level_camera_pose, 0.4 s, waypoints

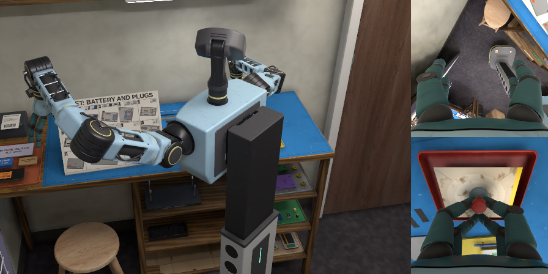R 151 1319 2117, 0 100 0, 100 0 8, 5, tips 18 -11 130, 19 10 130, -19 4 131, -19 -6 131. L -475 937 1317, 0 100 0, 64 0 77, 112, tips 19 66 131, 19 -66 131, -19 -66 131, -19 66 131. Base. Camera 2227, 0 59 81, 100 -1 0
R538830779500600500600500508005t500500500i500500500m500500500r500500500 L381734579500600500564500577112t500500500i500500500m500500500r500500500 B500500500

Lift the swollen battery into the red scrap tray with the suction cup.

R538831779500600500600500508000t500522489i499465475m500464471r500536472
